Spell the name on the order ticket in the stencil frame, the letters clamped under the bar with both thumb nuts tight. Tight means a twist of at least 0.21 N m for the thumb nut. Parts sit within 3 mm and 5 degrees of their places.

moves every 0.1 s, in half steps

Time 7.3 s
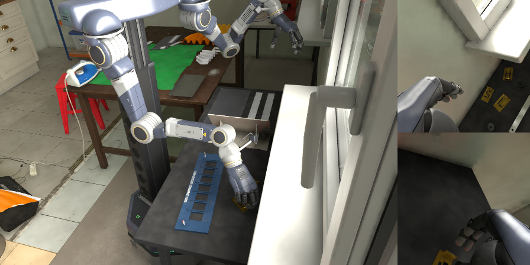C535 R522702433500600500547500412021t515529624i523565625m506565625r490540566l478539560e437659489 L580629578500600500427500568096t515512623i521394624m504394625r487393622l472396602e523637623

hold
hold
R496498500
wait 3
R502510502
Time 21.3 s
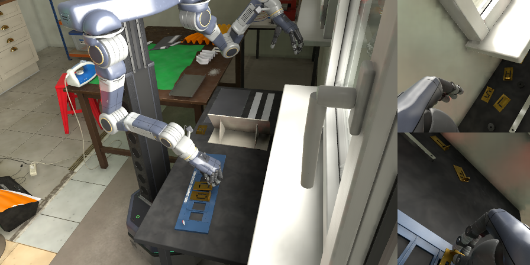C535 R494703459505600494597493476000t515538625i524552626m508552625r490543556l478542551e403662511 L580629578500600500427500568096t515512623i521394624m504394625r487393622l472396602e523637623

R496508498
R496508498
R496504500500500502500
R496502502
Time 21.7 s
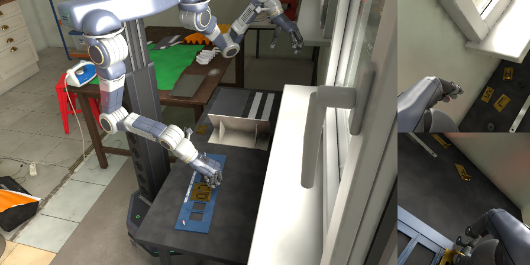C535 R493705459505600494597494476000t515538625i524552626m508552625r490543556l478542551e403662511 L580629578500600500427500568096t515512623i521394624m504394625r487393622l472396602e523637623

R498500504502500502500
R496502506504500502500
R498504502506500502500
R498506498508502504500
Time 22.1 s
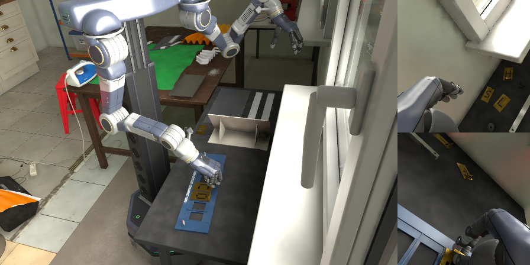C535 R494705460503600497597496476000t515538624i524552626m508552625r490543556l478542551e404662510 L580629578500600500427500568096t515512623i521394624m504394625r487393622l472396602e523637623

R498506496508502506500
R498506498506500506500
R496504498
hold
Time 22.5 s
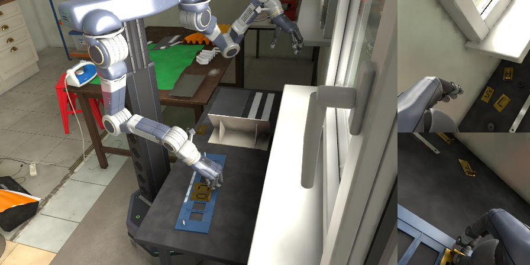C535 R494706459500600501597500475000t515538624i524552626m508552625r490543556l478542551e406662508 L580629578500600500427500568096t515512623i521394624m504394625r487393622l472396602e523637623

hold
Rt501508497i499496498m499496498
Rt500499500i500499500m500499500
Rt500498500i500501500m500501500
Rt500497500i500502500m500502500
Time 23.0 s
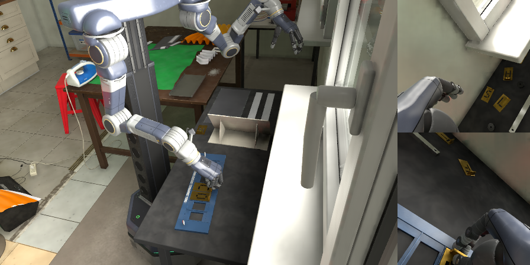C535 R494706459500600501597500475002t515536624i524553627m508554626r490543556l478542551e406662508 L580629578500600500427500568096t515512623i521394624m504394625r487393622l472396602e523637623

R498500500t500497500i500506500m500504499
Rt500493500i501511500m500509499r500499502l500499501
Rt500492500i500516498m499511500r500497503l500499504
Rt500494500i499511497r500498506l500499503
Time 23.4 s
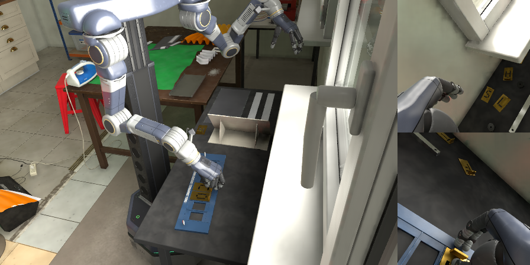C535 R493707459500600501597501475020t515529624i524564626m507564625r490541558l478540554e406662508 L580629578500600500427500568096t515512623i521394624m504394625r487393622l472396602e523637623

Ri499505499r500499504l501499505
Rl500500503
Ri500499501r500500502l500500503
Ri500499500l500500502
Rr500500502
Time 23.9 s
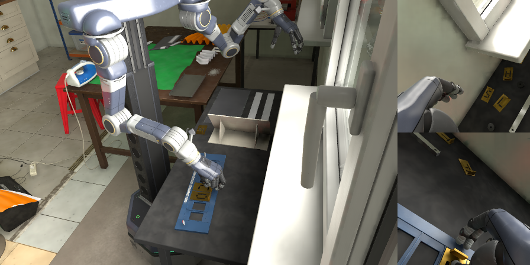C535 R494706459500600501597501475024t515527624i523566626m507566626r490541563l478540558e406662508 L580629578500600500427500568096t515512623i521394624m504394625r487393622l472396602e523637623

Rm500499500r500500502
R498486500
R500464500r500500502l501499501
R524452498496492500500
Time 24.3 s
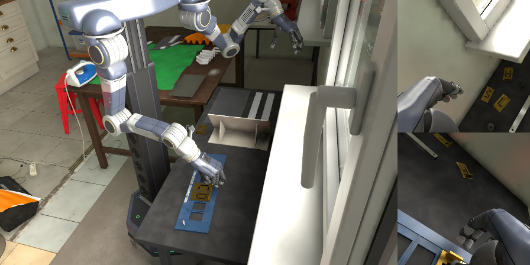C535 R494702459500600501597500476023t515527624i523566625m507565626r490540565l479539559e407662508 L580629578500600500427500568096t515512623i521394624m504394625r487393622l472396602e523637623

R566454496492478500500
R600468495488468500500
R618484497486464500500
R620496499482458498500
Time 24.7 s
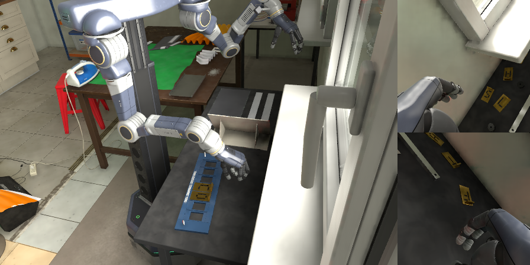C535 R518696458500600491600500501023t515527624i523566625m507565626r490540566l479539560e423663497 L580629578500600500427500568096t515512623i521394624m504394625r487393622l472396602e523637623

R614502497478452494500
R606504501474448488500
R598506503472446480500
R594508503478452482500
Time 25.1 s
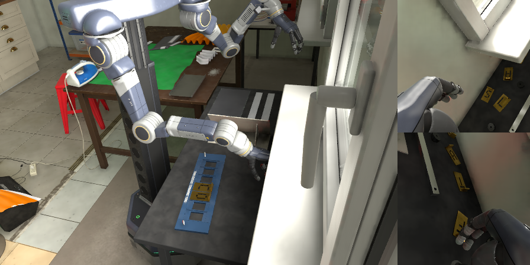C535 R542697457515596475592496540023t515527624i523566625m507565626r490540566l479539560e439658488 L580629578500600500427500568096t515512623i521394624m504394625r487393622l472396602e523637623

R592508497486464492500
R576510494494476500500
R548518492498488506500
R522518494500496506500
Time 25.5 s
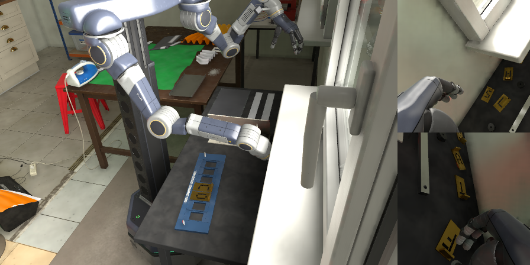C535 R557700456517595473584500554023t515527624i523566625m507565626r490540566l479539560e454649480 L580629578500600500427500568096t515512623i521394624m504394625r487393622l472396602e523637623

R506508498
hold
hold
hold
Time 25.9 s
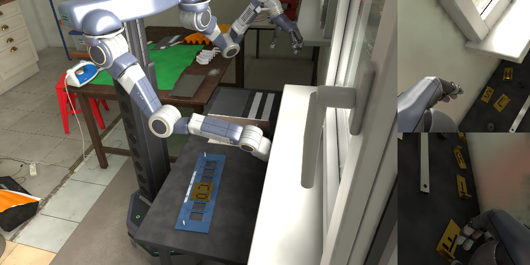C535 R557701456517595474584500554023t515527624i523566625m507565626r490540566l479539560e456647480 L580629578500600500427500568096t515512623i521394624m504394625r487393622l472396602e522637623

R496512498502500500500
R494526498
R496524498
R496518500
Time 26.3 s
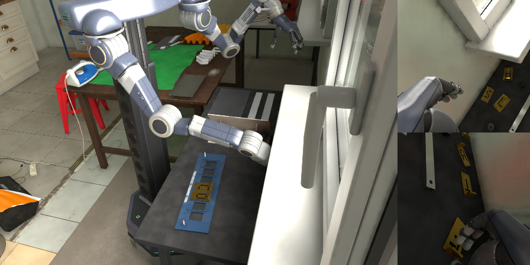C535 R557706455517595475584500554023t515527624i523566625m507565626r490540566l479539560e457647480 L580629578500600500427500568096t515512623i521394624m504394625r487393622l472396602e523637623

R496512500
R496510500
R498504500
hold
hold
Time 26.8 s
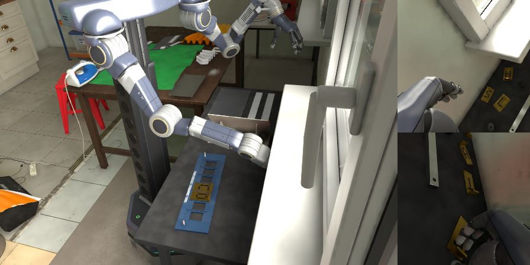C535 R557708455517595475584499554023t515527624i523566625m507565626r490540566l479539560e457647480 L580629578500600500427500568096t515512623i521394624m504394625r487393622l472396602e523637623

Rt500504500i500496500m500495500
Rt500505500i500495500m500494500
Rt500505500i500495500m500494500
Rt500505500i500495500m500494500
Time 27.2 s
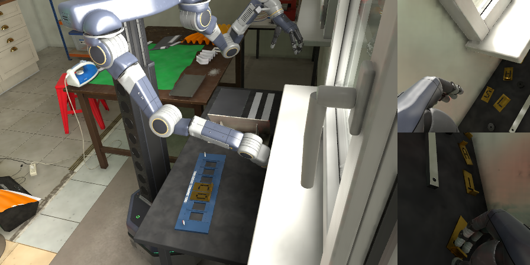C535 R557708455517595475584499554013t515532624i523561625m507559626r490540566l479539560e457647480 L580629578500600500427500568096t515512623i521394624m504394625r487393622l472396602e523637623

Rt500504500i500495500m500494500
Rt500504500i500495500m500494500
Rt500505500i500495500m500499499
Rt499505500i500494500
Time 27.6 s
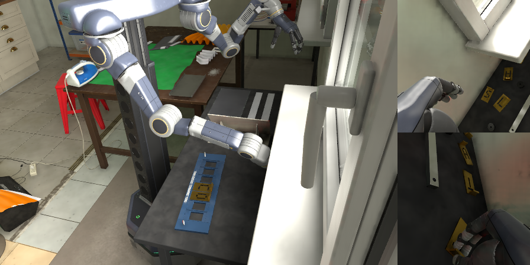C535 R557708455517595475584499554003t515537625i524555626m507555625r490540566l479539560e457647480 L580629578500600500427500568096t515512623i521394624m504394625r487393622l472396602e523637623

R498496500t500502500i500496500m500499500
R498484500t500505498i499498499m499495499
R492468502500498500500t501511495i499496497m499493497r500500497l500500498
R464460508500492498500t501515494i499495497m499492496l501500497
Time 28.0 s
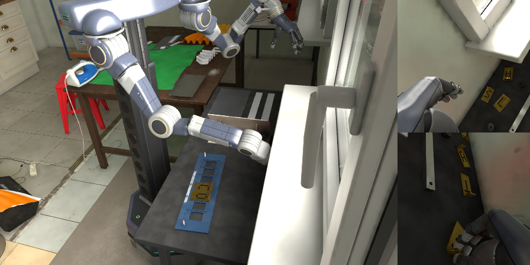C535 R556703456518595475583499555000t515539624i524554625m506553625r491540564l479539558e456647480 L580629578500600500427500568096t515512623i521394624m504394625r487393622l472396602e523637623

R434460514502482494500t501513495i499494497
R410470519504470494500r500500497l501500497
R398482521506460496500
R396496521506458496500i498493498r499500497l500500498
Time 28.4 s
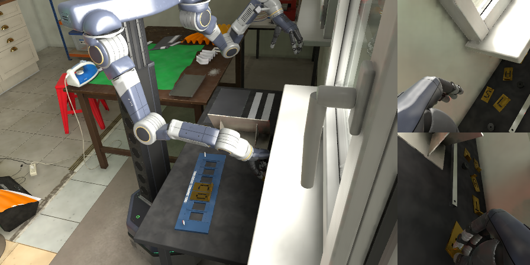C535 R536698461527595483568494573000t515539624i524554625m506553625r491540561l480539555e442656483 L580628578500600500427500568096t515512623i521394624m504394625r487393622l472396602e523637623

R402508519506458498500r499500497l500500498
R416518517506464500500
R434522512504472500500r500501497l500501498
R460526508502482500500
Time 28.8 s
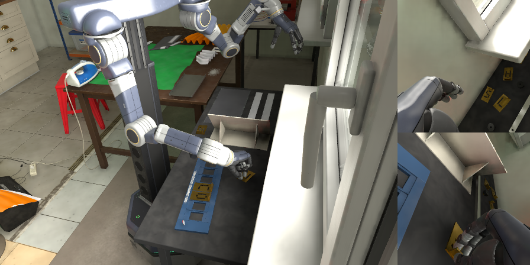C535 R520702464531595492548491587000t515539624i523553625m506553625r490540558l479540553e432659486 L580629578500600500427500568096t515512623i521394624m504394625r487393622l472396602e523637623

R484526504502492500500
R494524500r500501499l500501499
R496520498
R498512500
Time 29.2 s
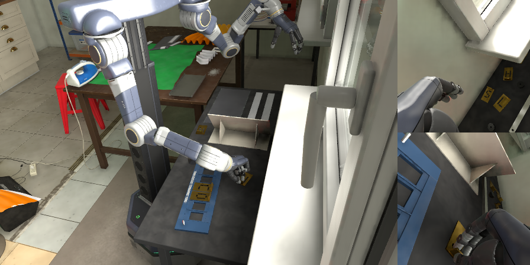C535 R519707464531595494546491588000t515539624i523553625m506553625r490541557l478541552e432660486 L580629578500600500427500568096t515512623i521394624m504394625r487393622l472396602e523637623

R498508502r500502499l500501499
hold
hold
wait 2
Li501500500r500508501l500501501
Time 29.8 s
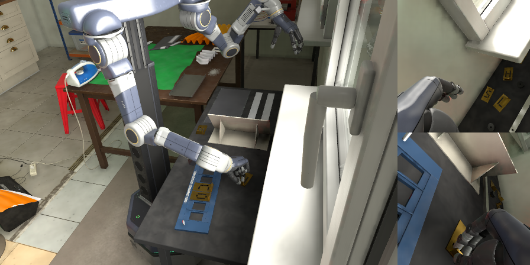C535 R519708465531595493547491588000t515539624i523553625m506552625r490543556l478542551e432660486 L580629578500600500427500568096t515512623i521394624m504394625r487393622l472396602e523637623

Li502500500m501500500r500538496l502520507
Lm502500500r502563471l505552498
Li502500500r502553450l507562471
Lr502526452l505541452
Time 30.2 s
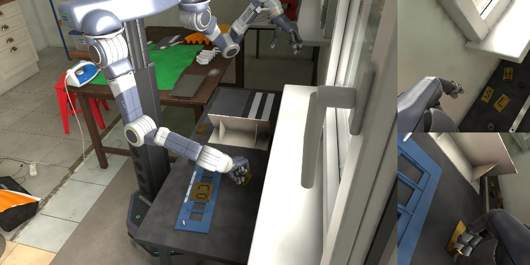C535 R519708465531595494547491588000t515539624i523553625m506552625r490543556l478542551e432660486 L580629578500600500427500568096t515512623i524395624m506394625r489459583l478458589e523637623

Lr501504473l502513464
Ll500500483
hold
Rt500506498i499497499m500497499 L490506492500502500500t500492501i500511501m500508500r500500499l501499497
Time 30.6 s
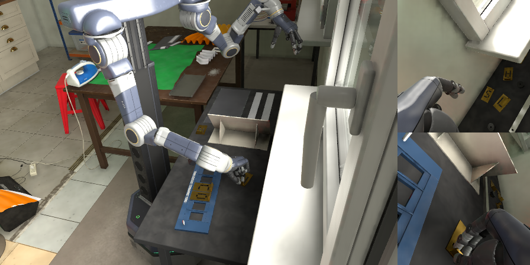C535 R519708465531595493547491588000t515539624i523553625m506552625r490543556l478542551e432660486 L580629578500600500427500568096t515512623i524395624m506394625r490460567l478462561e523637623

Rt500499500i500499500m500499500 L478518480500508500500t500488501i500515501m500512500
Rt500499500i500502500m500502500 L464538462500516500500t500488501i500513500m500512500
Rt500498500i500503500m500503500 L448558444500522500500t500488500i500511500m500512500l500500499
Rt500497500i500504500m500504500 L434570432500526500500t500487500i500512500m500512500
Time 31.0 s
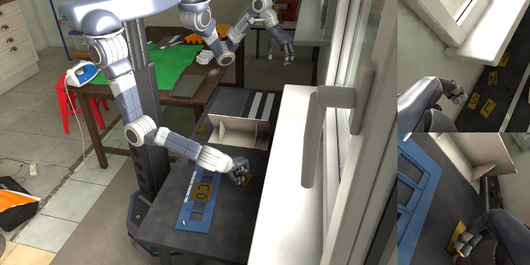C535 R519708465531595493547491588004t515536624i523556626m506555625r490543556l478542551e432660486 L571639568500600500437500578069t515496624i524413625m506410625r490460566l479461560e517645618

R498498500t500492500i500509500m500510500r500499502l500499501 L428574428500530500500t500487500i500512500m500512500e436558450
R498488500t500493500i500508500r500496504l501497503 L428574426500530500500t500488500i500512500m500512500e430554444
R498468500t500496500r500499505l500499504 L428576428500530500500t500489500i500512500m500512500e422552431
R488444502500508504500r500499503l500499503 L428568424500530498500t500490500i500511500m500512500e419550407
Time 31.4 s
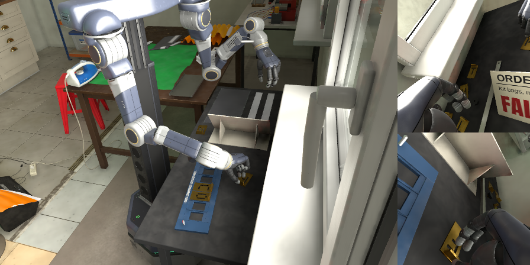C535 R519703465530595493547491588020t515529624i523564626m506564625r490541560l478540554e432660486 L555657552500600500457500590039t515481624i524429626m506426625r490460566l479461560e501657605

R470422502504524512500m500501500r499501505l500501504 L425554418500530498500t500491500i500506500m501510500e419542381
R446424500508536518500l501499504 L419534413500530500500t500496500i500503500m501505500e429524388
R422446495510546524500l501499504 L413514411500530502500t500497500m500503500
R406472491514550526500r500500502 L423502404500530500500t500500499i500501500
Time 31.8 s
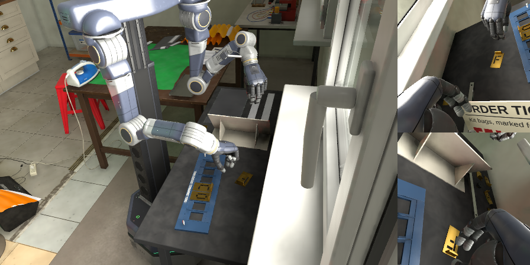C535 R505689464514599493572495569020t515529624i523564626m506565625r490541564l479539559e426662491 L537663532500600500478500598026t515475624i524434626m506433625r490460566l479461560e485663583

R398490491516550524500 L443498392500530500500t501491498i499505499m500505498r500500498l500500499
R394500489514550520500r500499501 L461502382500530500500t500497500i500501500m500501500r500500499l501500500
R390504487510550512500 L469504378498530502500t500493499i499504499m500504499r500500499l500500499
R384504485506542506500 L473510376498530502500t499502501i500498500m500498501r500500501l500500501
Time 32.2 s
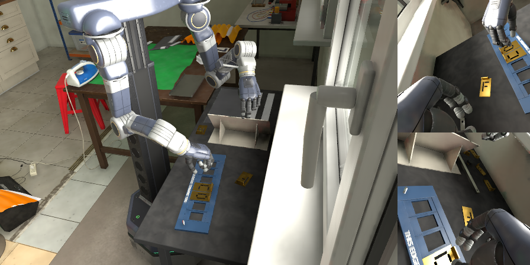C535 R480689462501600500593499537020t515529624i523564626m506565625r490540566l479539559e414663503 L529664507500600501502499600017t515469623i523437625m506437625r490460565l479461559e507660590

R378496485504526504500 L473520378498530500500i500498500
R384482487502512502500 L475544388496528500500t500503501
R402466489 L481574406496528502500e536484462
R428462492 L483592418496528502500e524488464
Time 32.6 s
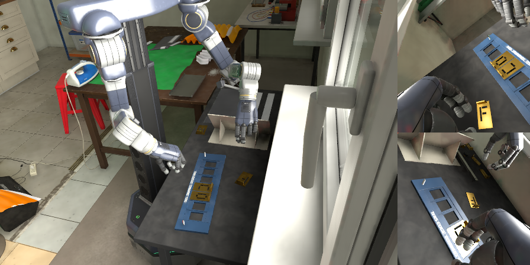C535 R457684459501600501596499528020t515529624i523564626m506565625r490540566l479539559e410662513 L523676483500600501525499597022t515472624i523435625m506434625r490460566l478461560e524653580

R452468494 L486598424496528500500e520488456
R472480496 L486594428498526500500
R488490500 L486584436498522500500
L490568452496518500500
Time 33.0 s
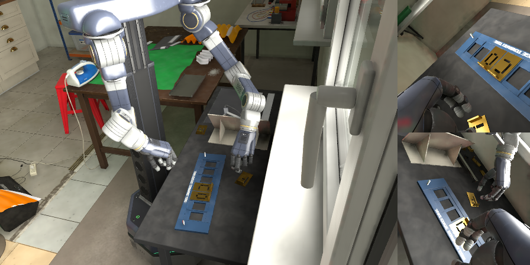C535 R452680458500600501596500529020t515529624i523564626m506565625r490540566l479539559e412663512 L519697468501600501544498590022t515472624i523435625m506434625r490460566l478461560e528650568

L496550472496510500500
L500530488498504500500
R500500502 L502512498
L504500500
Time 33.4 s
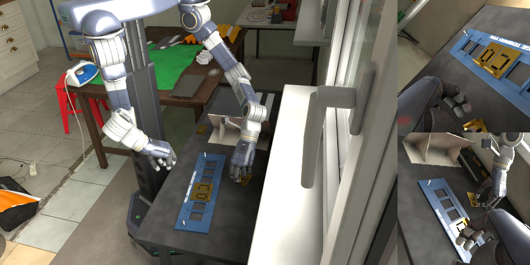C535 R452680458500600501596500529020t515529624i523564626m506565625r490540566l479539559e412663512 L518703466501600501547499588022t515472624i523435625m506434625r490460566l478461560e528650564

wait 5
R500498502 L498498502
hold
R500500502
hold
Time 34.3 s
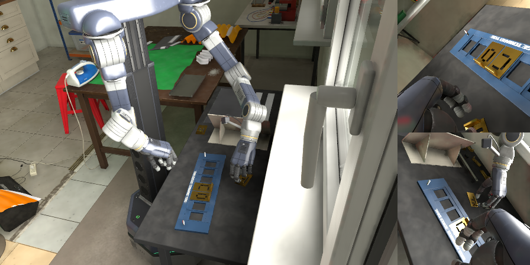C535 R452680458500600501596500529020t515529624i523564626m506565625r490540566l479539559e412663512 L519702466501600500547499588022t515472624i523435625m506434625r490460566l478461560e528650564

L500500502500502500500
L504510496498512502500
L506518492498522502500
L504518494498516500500
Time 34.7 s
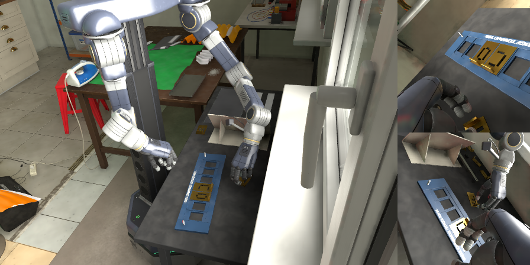C535 R452680458500600501596500529020t515529624i523564626m506565625r490540566l479539559e412663512 L520705464500600500556500583022t515472624i523435625m506434625r490460566l478461560e529648561

L502516498
L498512502
L496510502500500500500
hold
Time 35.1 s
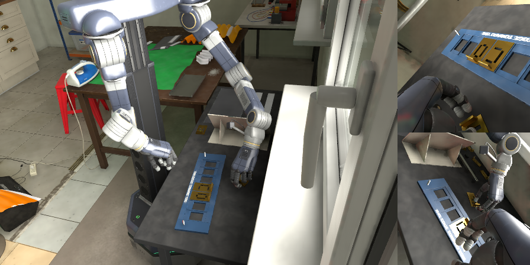C535 R452680458500600501596500529020t515529624i523564626m506565625r490540566l479539559e412663512 L519708464500600499556501583022t515472624i523435625m506434625r490460566l478461560e528648560

hold
hold
Lt500494500i500504500m500505500
hold
Li500504500m500505500
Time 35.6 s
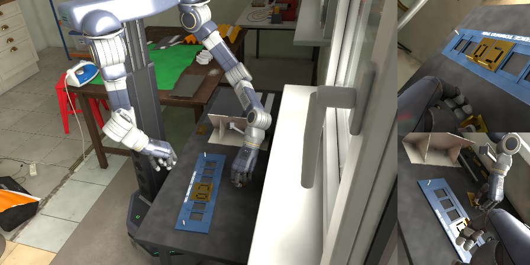C535 R452680458500600501596500529020t515529624i523564626m506565625r490540566l479539559e412663512 L519708464500600499556501583014t515467624i523438625m506438625r490460566l478461560e528648560

Lt500495500i500504500m500505500
Lt500496500i500504500m500505500
Lt500496500i500504500m500505500
Lt500495500i500505500m500506500
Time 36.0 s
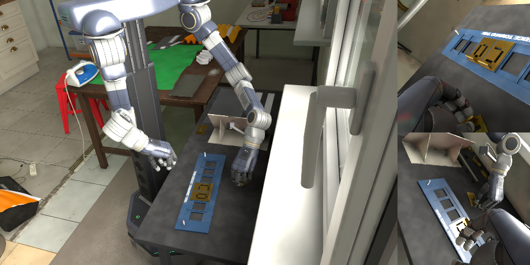C535 R452680458500600501596500529020t515529624i523564626m506565625r490540566l479539559e412663512 L519708464500600499556501583004t515462625i523443625m506444626r490460566l478461560e528648560

Li500505500m500506500
Lt499500500i500505500m500501500
L500500502t500497499i500503500m500503499
Lt501491497i499502499m499504498r500500499l501500499
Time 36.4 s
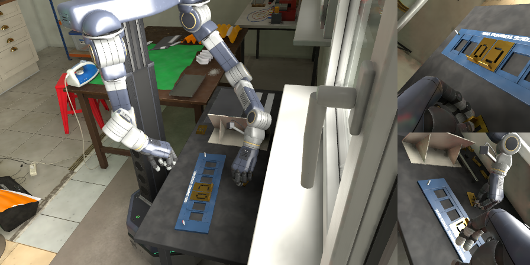C535 R452680458500600501596500529020t515529624i523564626m506565625r490540566l479539559e412663512 L519708464500600499556501583001t515463625i524446626m507446626r490460566l478461560e528648560

Lt501485495i499504498m499507497r500500497l501500497
Lt502482494i498506497m499508496
Lt502484494r500500497l501500497
L498486502r500500497l501500497
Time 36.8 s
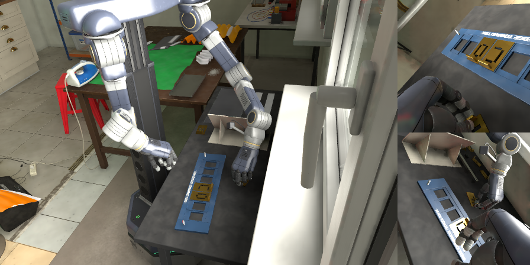C535 R452680458500600501596500529020t515529624i523564626m506565625r490540566l479539559e412663512 L520708464500600499556501583000t515460624i523446625m506447626r490460563l479461556e528648560

L494466504
L474456516496492494500t501485495i499507497r500500497l500500498e498508530
L440458534492480486500r500500497l500500498
L430464544490464486500
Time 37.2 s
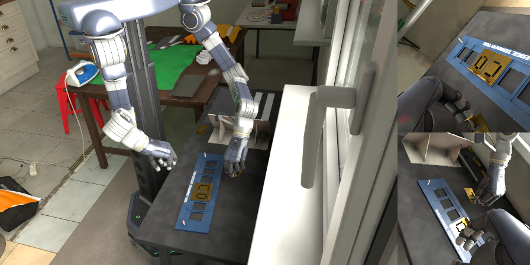C535 R452680458500600501596500529020t515529624i523564626m506565625r490540566l479539559e412662512 L511699469507600496547501588000t515460625i523446625m506447626r490460559l479461554e526651568

L452472542494444496500r500499498l500499498
L478476534498432504500
L494478528500428506500
L500482526500426506500r500499499l500499499
